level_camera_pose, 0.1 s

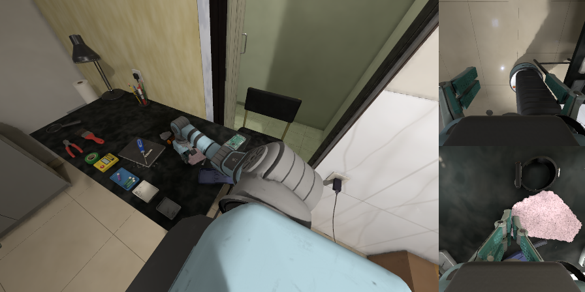R -172 639 474, -7 100 3, 72 3 69, 2. L -567 440 4, 0 100 0, 50 0 87, 120. Camera 668, 0 75 66, 100 0 0
R457660368493600503572503569002 L358610251500600500550500587120

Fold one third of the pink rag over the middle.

R457660368492600502572504569000
